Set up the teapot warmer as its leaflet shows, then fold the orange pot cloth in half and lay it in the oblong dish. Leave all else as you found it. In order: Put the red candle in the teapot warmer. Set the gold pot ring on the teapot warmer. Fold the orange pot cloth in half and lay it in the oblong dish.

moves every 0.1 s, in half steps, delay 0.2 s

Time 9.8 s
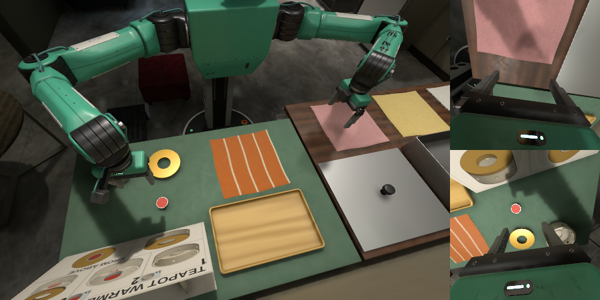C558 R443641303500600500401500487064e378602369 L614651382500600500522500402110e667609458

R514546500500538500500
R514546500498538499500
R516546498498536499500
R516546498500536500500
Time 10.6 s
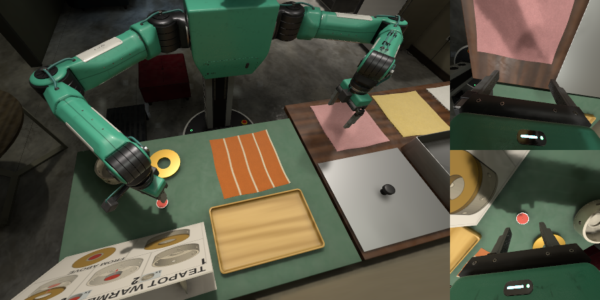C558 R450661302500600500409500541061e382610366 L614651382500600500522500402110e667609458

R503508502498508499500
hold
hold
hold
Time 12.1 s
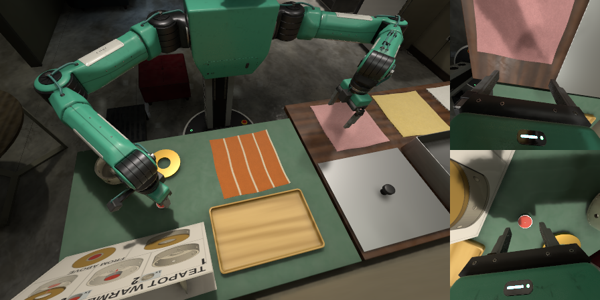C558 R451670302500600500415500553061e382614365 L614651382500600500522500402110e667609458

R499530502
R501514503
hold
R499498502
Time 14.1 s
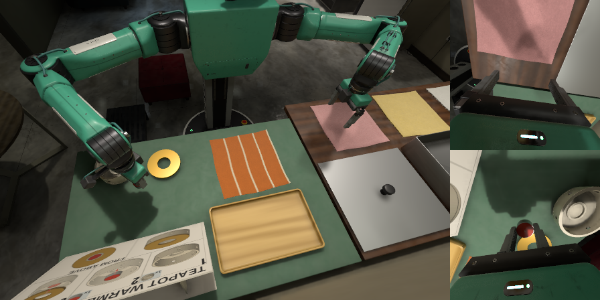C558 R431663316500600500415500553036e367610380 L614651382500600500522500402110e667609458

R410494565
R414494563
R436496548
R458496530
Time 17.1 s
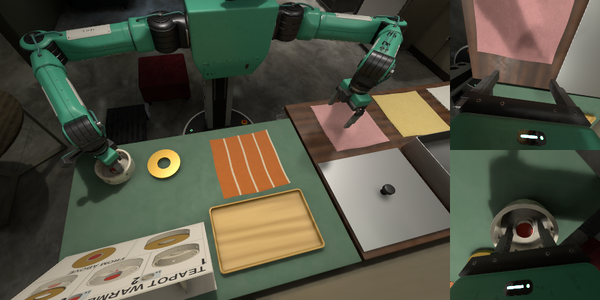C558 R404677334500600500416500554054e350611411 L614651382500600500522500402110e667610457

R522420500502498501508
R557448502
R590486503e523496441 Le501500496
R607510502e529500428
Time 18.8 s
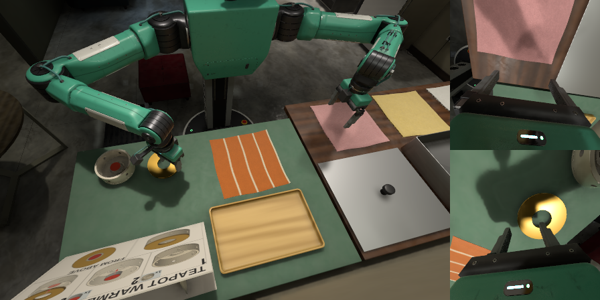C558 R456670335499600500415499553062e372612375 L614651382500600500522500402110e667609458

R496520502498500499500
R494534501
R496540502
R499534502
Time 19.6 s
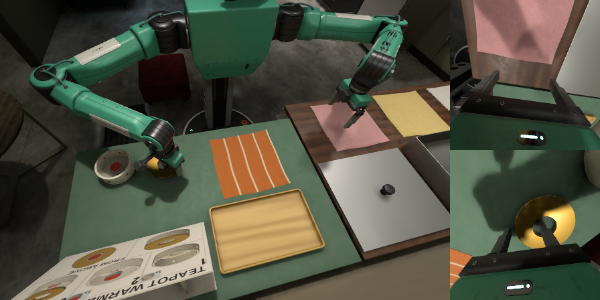C558 R455680335500600500415500553062e372616375 L614651382500600500522500402110e667609458

R499498502500500500460
R499498502500500500460
R499498502500500500460
R499498502498500499490
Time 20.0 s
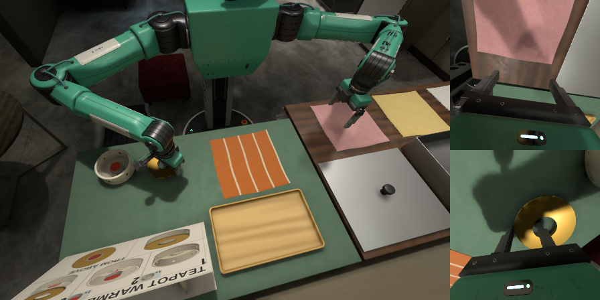C558 R455680335500600500415500553041e372616375 L614651382500600500522500402110e667609458

R499498502498500499490
R499498502500500500490
hold
hold
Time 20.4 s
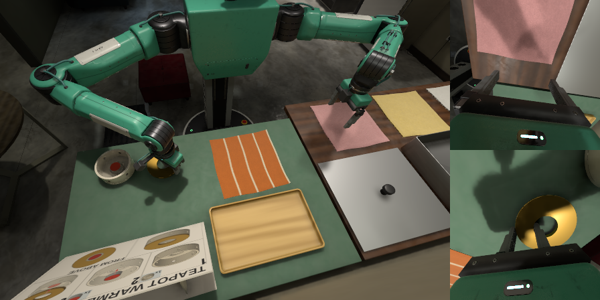C558 R455680335500600500415500553038e371616375 L614651382500600500522500402110e667609458

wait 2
R499484502
R499468502
R490444501
R475426498
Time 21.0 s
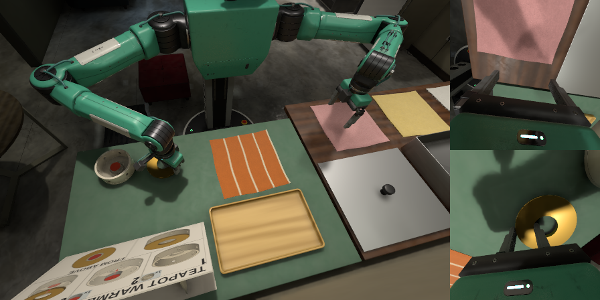C558 R455678334500600500415500553038e371615376 L614651381500600500522500402110e667609458

R448432494e473472530
R422452491
R407472488
R404484488
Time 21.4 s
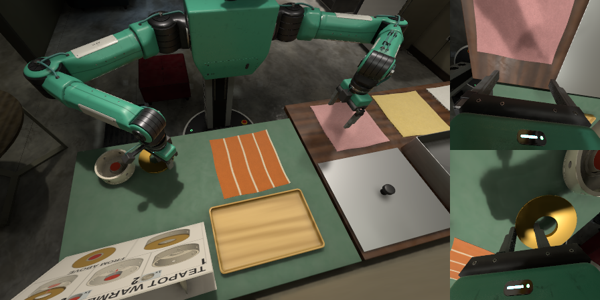C558 R450666334500600499415501553038e368611380 L614651382500600500522500402110e667609458

R402486487
R404488488500500500500
R410494490
R419504491
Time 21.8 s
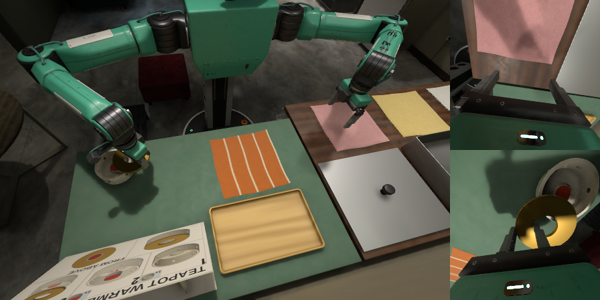C558 R427662330501600500415501553038e357610396 L614651382500600500522500402110e667609458

R450514495
R481520499
R499514502
hold
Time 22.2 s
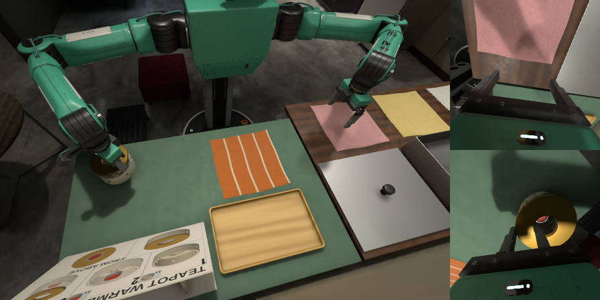C558 R413663329501600500415501553038e354610402 L614651382500600500522500402110e667609458

hold
hold
R502496501502500501500
hold
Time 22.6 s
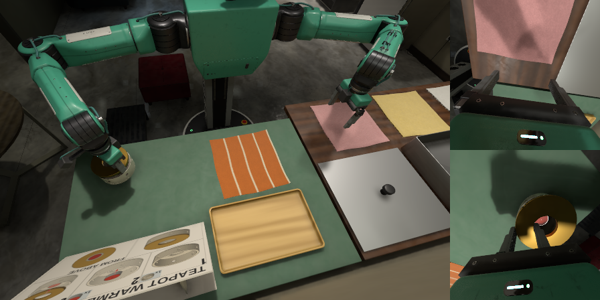C558 R413666329501600500415501553038e354611402 L614651382500600500522500402110e667609458

hold
hold
R501500503499500502500
R502504504
R502506504
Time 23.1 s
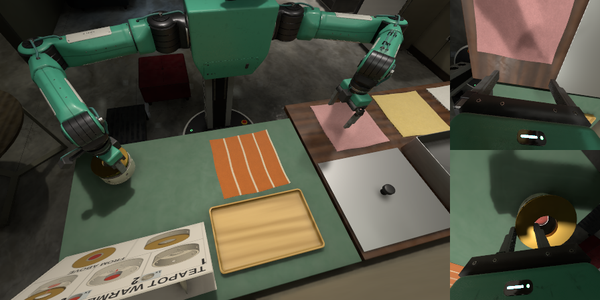C558 R413666328501600500415500553038e354611402 L614651381500600500522500402110e667609458

R502508501
R500508500
R499508502
R501508503
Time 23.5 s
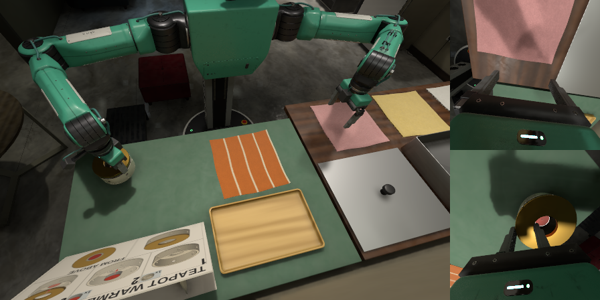C558 R413668329500600500415500553038e354611401 L614651382500600500522500402110e667609458

R501508503
R501496503
hold
hold
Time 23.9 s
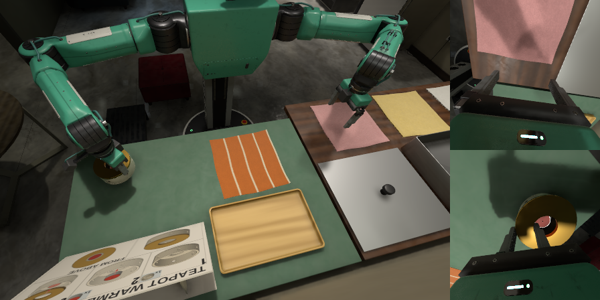C558 R413669328500600500415500553038e354611401 L614651382500600500522500402110e667609458

hold
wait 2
R502498501500500500516
hold
hold
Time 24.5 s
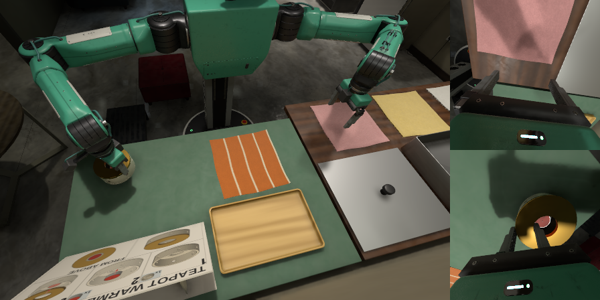C558 R413669329500600500415500553038e354611401 L614651382500600500522500402110e667609458

hold
R499496502
R499484502500504500500
R503466502500508500500
R518446505500516500500
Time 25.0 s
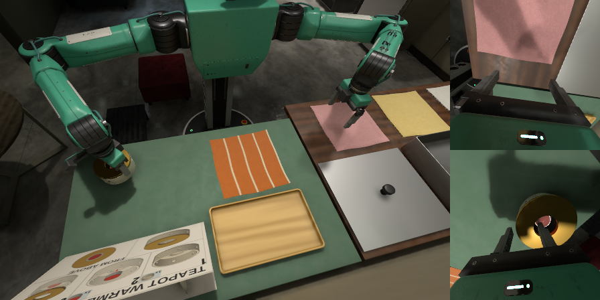C558 R413669329500600500415500553054e354611401 L614651382500600500522500402110e667609458

R539438507500524500490
R567462509502526501500
R589494512502524501500 L497500501500500500460
R602508513500524500500 L486504493500500500460
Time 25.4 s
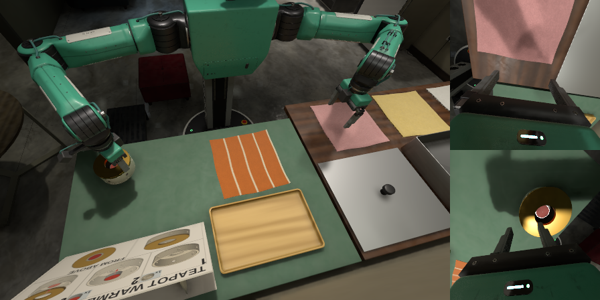C558 R417659329500600500422500563046e355610399 L614651382500600500522500402110e667609458

R602510513500524500500e542502434 L470506484500500500460
R602512513500524500500e549500431 L444512472500500500460
R602512513500524500500e554500430 L423520460500500500475
R603512512498524499500e558504433 L410524454
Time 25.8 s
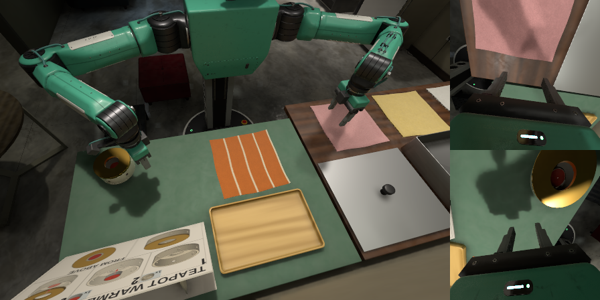C558 R438659331499600500435499576044e363611386 L611652380500600501522501402068e666609454

R603510512498524499500e565510433 L405524451
R599510514500524500500e568510435 L405524451497500501500
R601510515500524500500 L405524451
R602510513498524499500 L407524452
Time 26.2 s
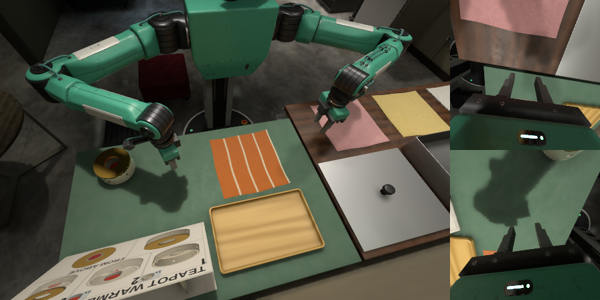C558 R460662333499600500450500586044e375612371 L593657370500600501522501402043e660611433

R602510513499524497500 L407522452
R598510513501522498500 L409524453e437508411
R590510513500520500500e582506457 L414522456
R568506510498516499500 L436514466e449512444
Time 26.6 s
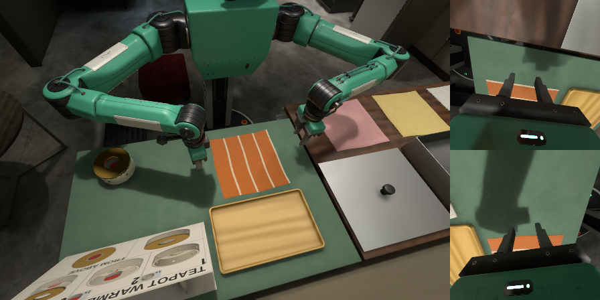C558 R482665336499600500466500594044e392614358 L572662359500600500522500402043e649614412

R543502507498510499500 L460508480e467512466
R520504506e520508492 L480508494e484514484
Le493506496
hold
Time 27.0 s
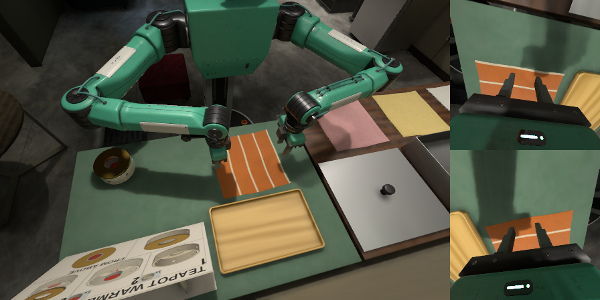C558 R497667338499600500478500598044e406615351 L558667352500600500522500402043e638615399

hold
hold
hold
hold
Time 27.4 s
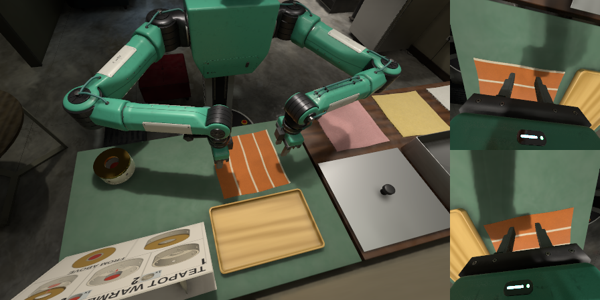C558 R498667338500600500478500598044e406614351 L557667351500600500522500402043e637615399

hold
R502510504 L497510505
R504526508 L493528507500498500500
R508546510500498500500 L489548509
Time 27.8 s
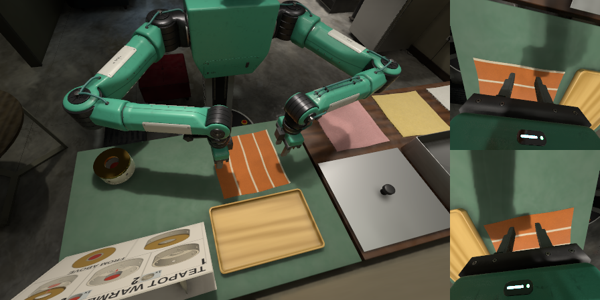C558 R498667338500600500478500598044e406614351 L557667351500600500522500402043e637615399

R508558510 L487560508500498500500
R506550506 L491554506
R502534504 L496536502
R501516503 L499516502
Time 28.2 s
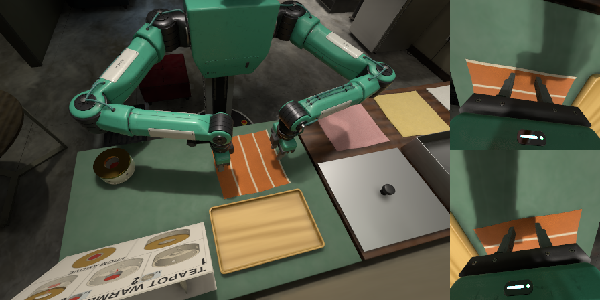C558 R500679339500600500477500597044e408620351 L555679353500600500523500403043e636622399

L501504503
R499498502
L501498503
hold
R499500502 L501500503
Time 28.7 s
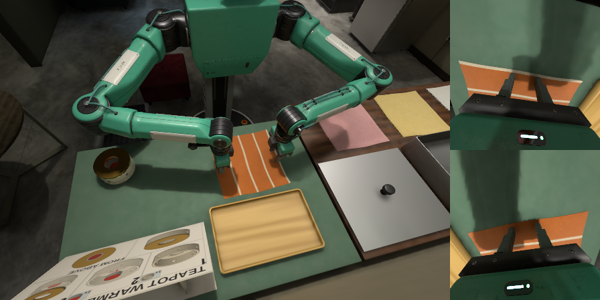C558 R500681339500600500477500597044e408621351 L555681353500600500523500403043e636623399

R499504502 L499504502
R501504503 L499506502
R501506503
hold
hold
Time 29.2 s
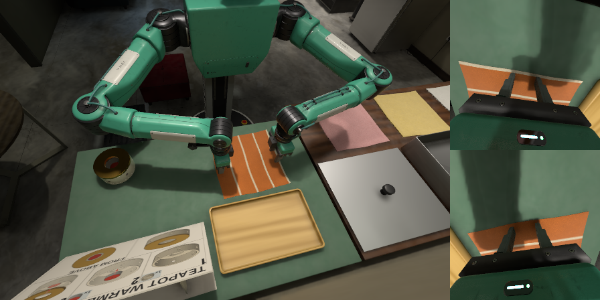C558 R500681339500600500477500597044e408621351 L555681353500600500523500403043e636623399

hold
R499506502500500500490 L501506503500500500490
R499506502500500500490 L501506503500500500490
R499506502500500500490 L499506502500500500490
R500506500501500498490 L500506500500500500490
R500506500501500498490 L500506500500500500490
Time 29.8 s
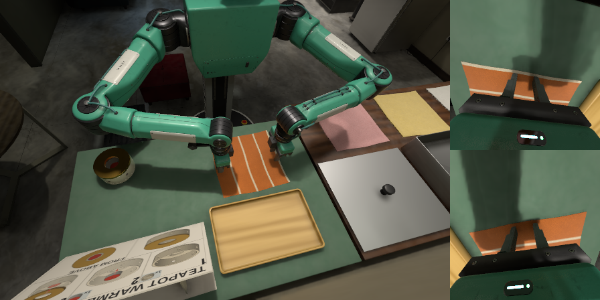C558 R500681339500600500477500597035e408622351 L555681353500600500523500403034e636624399

R499506502500500500490 L500506500500498500490
R501506503500500500490 L500506500500498500490
R501506503500500500492 L500506500500500500490
R499506502500500500493 L501506503500500500492
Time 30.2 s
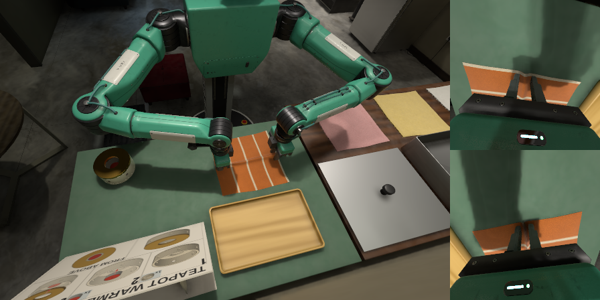C558 R500681339500600500477500597013e408622351 L555681353500600501524501403016e636624399

L501506503500500500492
R499506502500500500495
L502506501500500500495
hold
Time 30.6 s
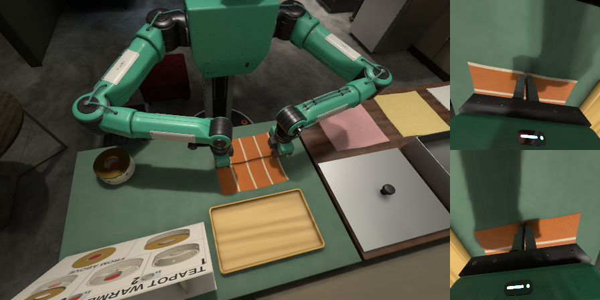C558 R500681339500600500477500597002e408622351 L555681353500600500524500403005e636624399

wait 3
R499490502502498501500 L502490501498500499500
R499468502 L502468501
R501432503 L499432502
R501404503 L498404503499500502500
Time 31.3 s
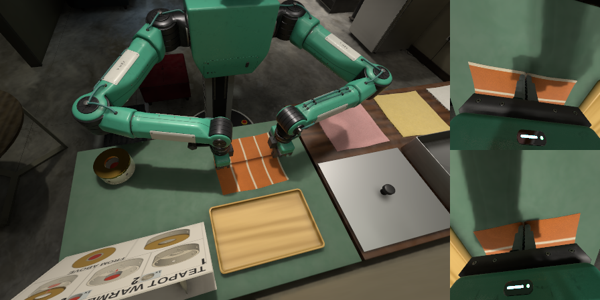C558 R500680339500600500476500597002e408620351 L555680353500600500524500403002e636622399

R501392498 L500392500
R501392491497500501500 L503392492498500499500e498440492
R506400470493500500500e514450493 L507400468494500498500e490440486
R510414446489500498500e516448494 L511412445488500497500e483452486
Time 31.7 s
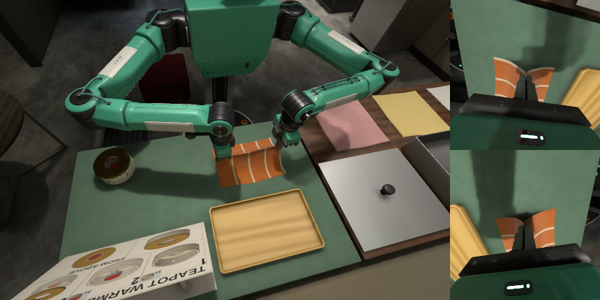C558 R500663339500600500476500597002e408613350 L555663353499600499524499403002e636615398

R514438418483500496500 L517436417482500495500
R517466400479500495500 L518466401480500494500
R519480390476500493500 L522478389476500493500
R520490388473502494500 L523488388473500494500
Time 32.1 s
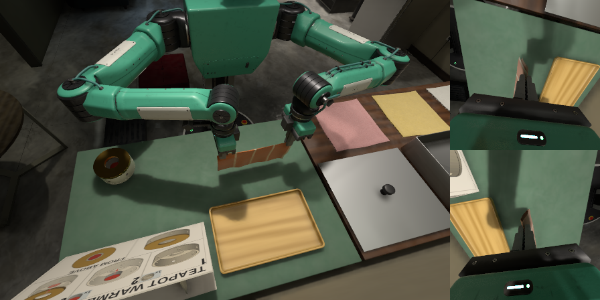C558 R502645328502600492476508597002e411603349 L557645341502600491523491403002e634605395

R520494388473502494500 L523492388473500494500e476492482
R520494388473500494500 L523494388474500492500
R518498387471500493500 L524494386471502493500
R518500387470500494500 L521498386471502493500
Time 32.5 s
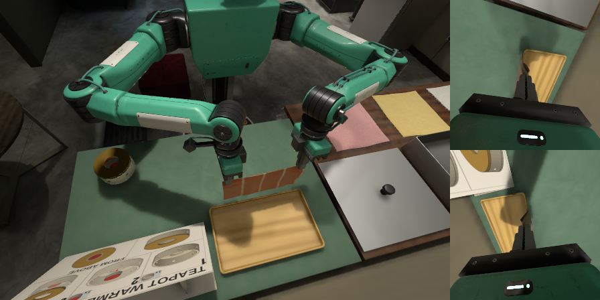C558 R507641300506596473478527594002e418602347 L562641313506596473523472407002e627602390

R518502387470500494500 L521500386470500492500
R517504389471502493500 L523502388470500492500e460506473
R517516396473502494500 L523514395473500494500
R517528407479500495500 L521526408479500495500
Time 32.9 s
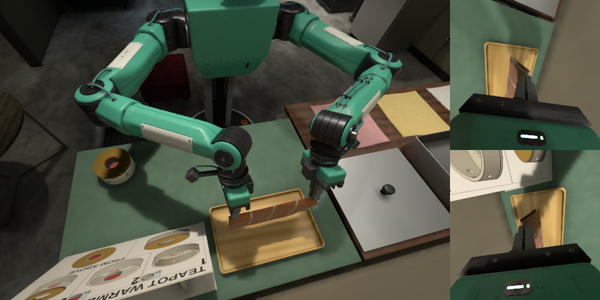C558 R511641279510590457479544587002e423603345 L566641292510590457520455413002e621603386

R511536433 L516534436488500497500
R507530461494500498500 L510530463
R502516487 L505516486
hold
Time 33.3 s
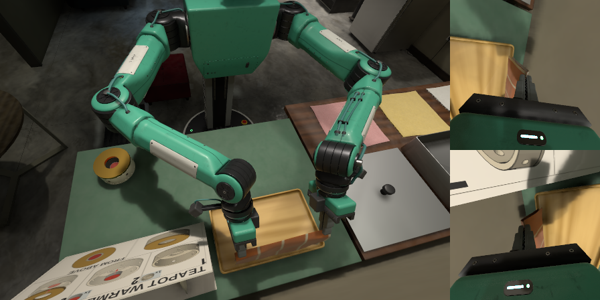C558 R515647258513583446481556581002e432608343 L570647271512582444519443420002e612607381

hold
hold
hold
hold
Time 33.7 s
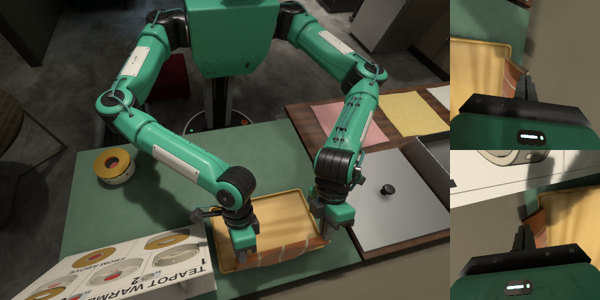C558 R515649257513582445481557580002e433608343 L570648270513582444518442420002e612608381

R494510516 L499510516501500498500
R492522530 L494524530
R486540549502502501500 L491540549503498499500
R483552561503502502500 L486552563504498501500
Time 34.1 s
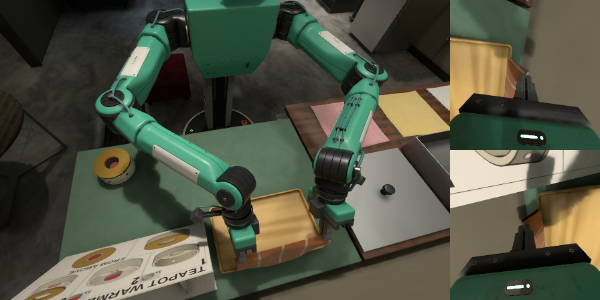C558 R515650258513582445481557580002e432609344 L570649271513582444518443420002e613608381

R483558568505500503500 L485558569506500502500
R481556567505500503500 L486558568506500502500
R484554564506500502500 L486556563506500502500
R485552558506500502500 L488552557504500501500
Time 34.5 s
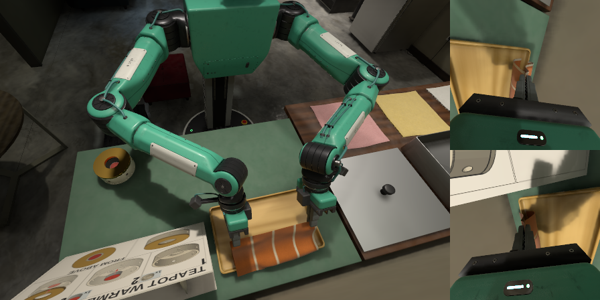C558 R512661271512584446481555581002e422614346 L566661284512584447519445418002e621615386

R486548553 L489548555504500501500
R487546552503500502500 L490544551504500501500
R488536543503500502500 L491538542504500501500
R492528533504500501500 L493528532
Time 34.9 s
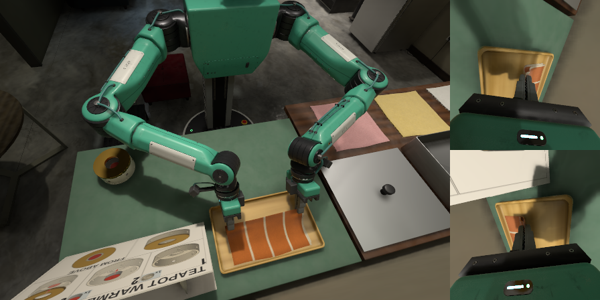C558 R509671282512585449481552583002e417618347 L564670295512585449519448417002e624619388

R494516520 L497516519
hold
hold
hold
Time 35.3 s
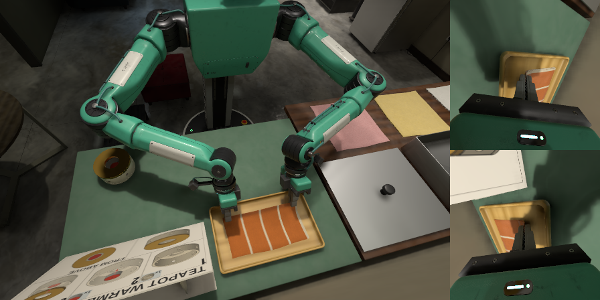C558 R508677288511586451480550584002e414621348 L563677301511586451519449416002e626623390

R499500502499502502518 L501498503500500500518
R499496502 L502496504
R497484508 L501484510
R498468518 L496468517
R495446528 L492446526
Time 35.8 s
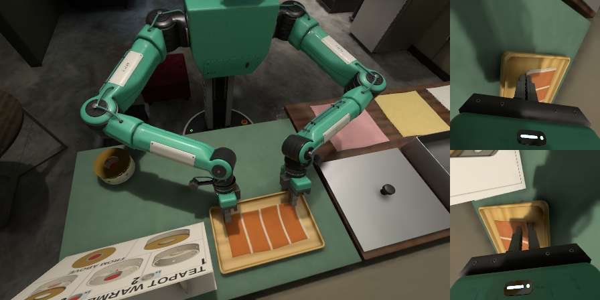C558 R507677288510586451481550584020e414621348 L563677301511586451519450416002e626623391

R494428537500500500530 L490428537500500500537
R493414543 L488414543
R491408545 L490408544
R491408545 L490408544e508450503
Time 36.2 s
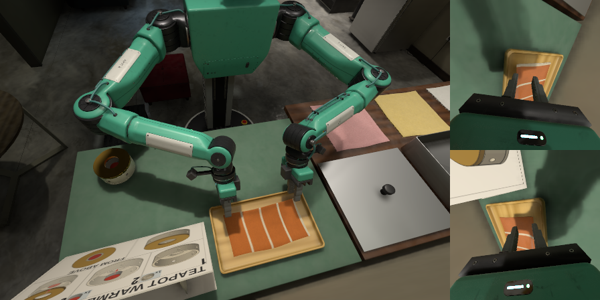C558 R506667294510586451481550584041e411616349 L561666307511586451519450416041e629618392

R493414543 L489414541
R492434533e496466502 L492434533
R495458521e496474502 L495456521e500480500
R501480510 L498480511
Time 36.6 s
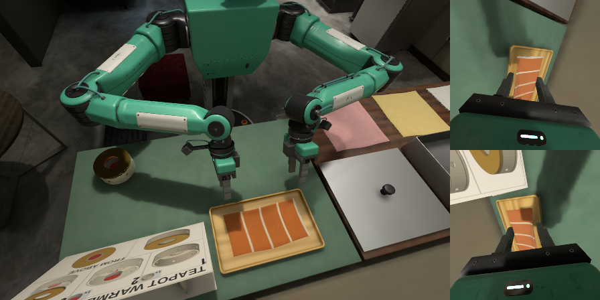C558 R504647303510586450481551584050e408608350 L559647316512586451519449416049e631608393

hold
hold
hold
hold
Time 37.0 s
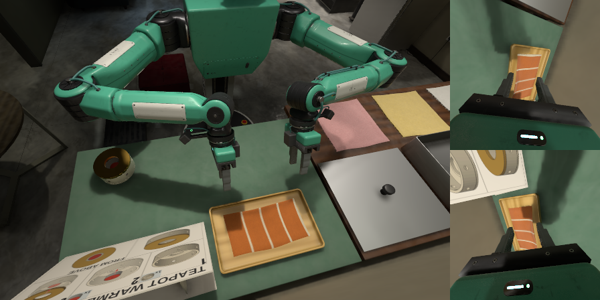C558 R504642305510586451481550584050e407604350 L559642318511586451519450416049e631605393

hold
R499498502
hold
hold
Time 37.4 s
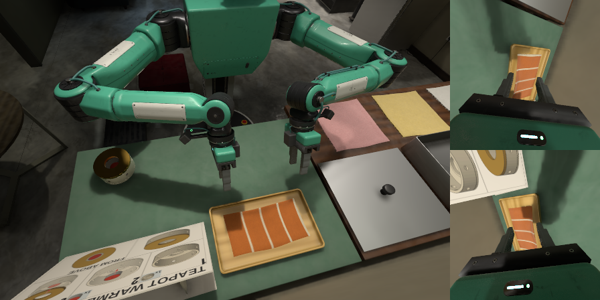C558 R504642306510586451481550584050e407604350 L559642318512586451519450416049e631605393

hold
hold
hold
hold
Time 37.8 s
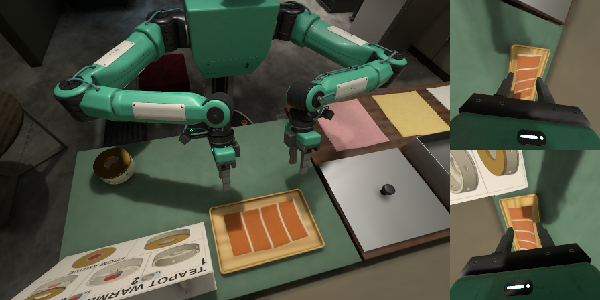C558 R504642305510586451481550584050e407604350 L559642318512586451519450416049e631605393

done
